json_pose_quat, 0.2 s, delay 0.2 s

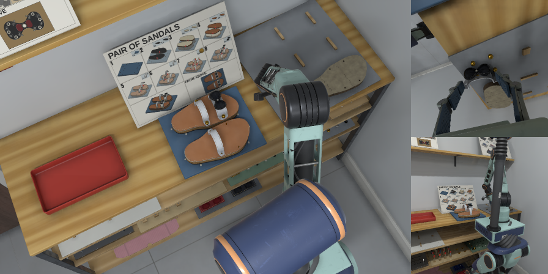R 407 -255 58, -3 -47 -88, 100 -8 0, 87. Base. Camera -124 277 1428, 38 -13 -92, -44 -90 -5
{"arm": {"position": [0.407, -0.255, 0.058], "rotation": [0.165, 0.712, 0.659, -0.176], "gripper": 0.087}, "base": [0.000, 0.000, 0.000]}

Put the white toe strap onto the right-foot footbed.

{"arm": {"position": [0.407, -0.259, 0.048], "rotation": [0.166, 0.712, 0.660, -0.176]}}
